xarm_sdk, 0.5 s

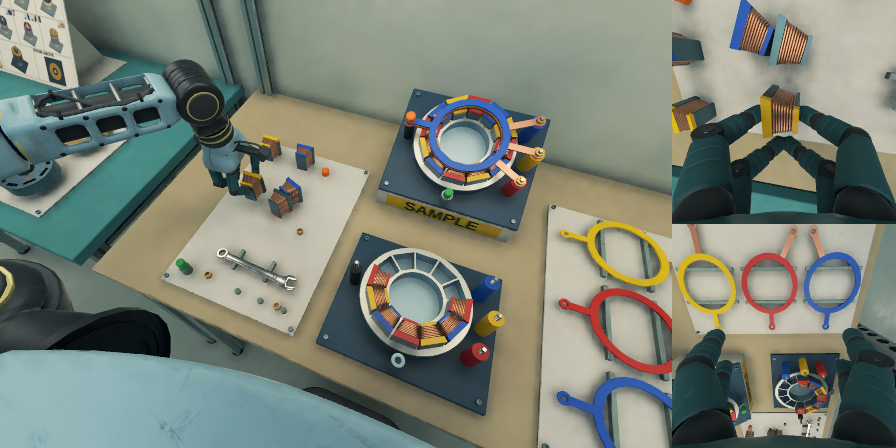R 414 -339 1131, 0 0 -100, -100 0 0, 112, tips 19 -66 131, 19 66 131, -19 66 131, -19 -66 131. L 445 367 959, 14 1 -99, -99 -6 -14, 27, tips 18 19 130, 19 -24 131, -19 -5 130, -19 5 130. Base. Camera 119 27 1445, 51 21 -83, 38 -93 0
right.set_servo_cartesian([413.6, -339.1, 1131.4, 179.9, 0.0, -90.2])
right.set_gripper_position(850)
right.move_thumb(18.6, -65.9, 131.1)
right.move_index(18.6, 65.8, 131.2)
right.move_middle(-18.6, 65.7, 131.2)
right.move_ring(-18.6, -65.7, 131.2)
left.set_servo_cartesian([445.4, 367.5, 958.7, -172.0, 0.1, -86.3])
left.set_gripper_position(202)
left.move_thumb(18.2, 19.1, 130.0)
left.move_index(18.6, -23.6, 130.9)
left.move_middle(-18.6, -4.7, 130.0)
left.move_ring(-18.6, 4.9, 129.9)
base.move(0.0, 0.0, 0.0)

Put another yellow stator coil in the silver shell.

right.set_servo_cartesian([413.3, -339.4, 1131.4, 179.9, 0.1, -90.2])
right.move_index(18.6, 65.7, 131.2)
left.set_servo_cartesian([444.8, 366.3, 992.4, -171.9, 0.0, -86.4])
left.set_gripper_position(88)
left.move_thumb(18.3, -5.7, 118.2)
left.move_index(18.6, 15.2, 110.3)
left.move_middle(-18.6, 27.8, 105.1)
left.move_ring(-18.6, -27.5, 105.1)
base.move(-0.1, 0.0, 0.0)
